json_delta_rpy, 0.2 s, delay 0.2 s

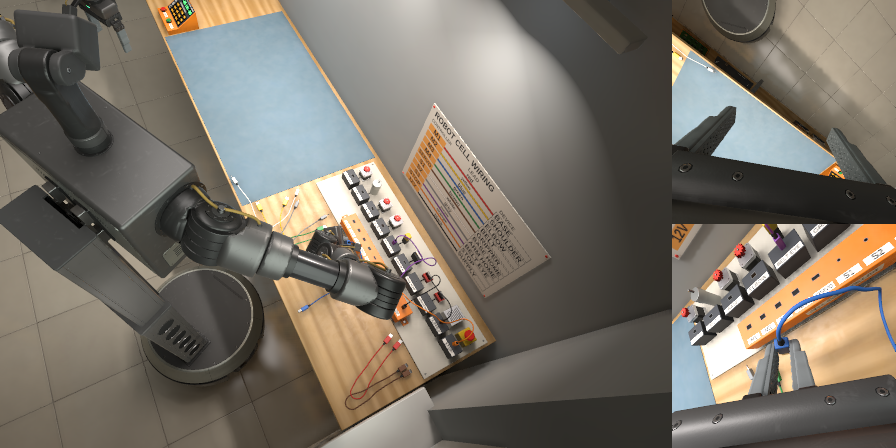R 435 -403 133, 59 -12 -80, -62 -69 -36, 15. L 368 436 513, 0 0 -100, 0 100 0, 110. Base. Camera -103 -584 1360, 42 18 -89, 59 -80 11

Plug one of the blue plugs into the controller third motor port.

{"right": {"position": {"x": 24.9, "y": -11.2, "z": -4.4}, "rotation": {"roll": -6.4, "pitch": 0.3, "yaw": 2.7}, "grip": 0.00}}
